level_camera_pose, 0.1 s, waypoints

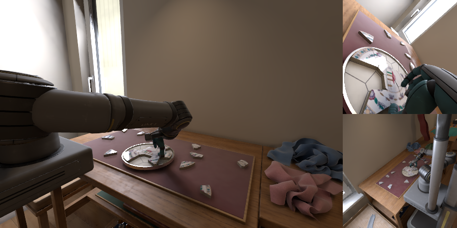R -47 263 537, -7 99 15, -38 -17 91, 23, tips 14 15 91, 14 64 91, 5 36 63. Base. Camera 1096, 0 22 98, 100 -1 0
R488566384493599515462483591023t500500500i500500500m500500500 B500500500

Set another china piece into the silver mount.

R517567383503599510529489595024i500501500 B500501500
